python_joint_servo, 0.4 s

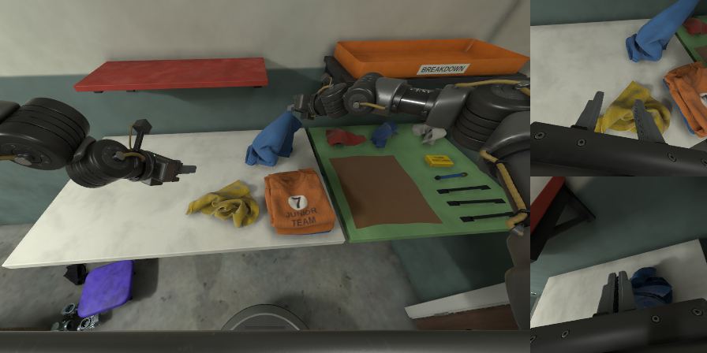R joints 97 27 -106 78 -21 -10 -46, 786 -101 1028, 72 49 -50, 31 -86 -40, 3. L joints 120 50 -123 141 -46 -35 -35, 504 229 1008, 66 -29 -70, -40 -91 0, 45. Torso joints 699. Base. Head 0 49. Camera 129 0 1392, 66 0 -75, 0 -100 0
right.servo_j([1.687, 0.465, -1.854, 1.362, -0.369, -0.181, -0.808])
right.gripper.move(0.003)
left.servo_j([2.097, 0.880, -2.150, 2.455, -0.795, -0.604, -0.609])
left.gripper.move(0.045)
torso.move(0.699)
base.move(0.000, 0.000, 0.000)
head.move(-0.002, 0.850)

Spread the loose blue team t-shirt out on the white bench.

right.servo_j([1.895, 0.465, -1.922, 1.469, -0.456, -0.236, -0.914])
left.servo_j([2.101, 0.879, -2.149, 2.455, -0.797, -0.602, -0.605])
torso.move(0.698)
